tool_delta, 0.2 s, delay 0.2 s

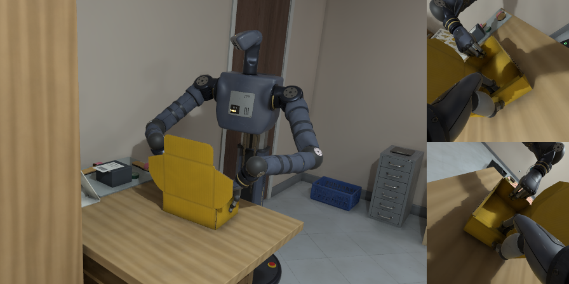R -105 607 1393, -1 100 -1, 86 0 -51, 5, tips 16 39 122, 23 59 124, 5 59 123, -10 44 55, -22 42 51. L 99 608 1273, 0 100 -1, 86 -1 -52, 4, tips 16 -37 124, 23 -56 124, 7 -56 124, -10 -44 55, -22 -42 51. Base. Camera 661, 2 27 96, 100 -7 0

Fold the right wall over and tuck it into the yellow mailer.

R455485503500502495495t502517494i499491497m500491497r500500501l501500500 L464483499502501495496t503478492i499508496m499507497r500500500l501500500 B500500500
